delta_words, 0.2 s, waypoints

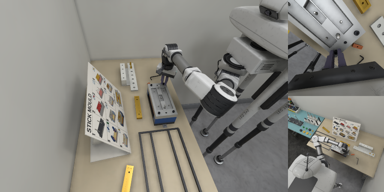R 157 592 655, 0 100 0, -91 0 40, 12. Base. Camera 1564, 4 74 67, 100 -5 0

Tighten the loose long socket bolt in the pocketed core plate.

R left 2 tipaway 0 close 12 B500500500
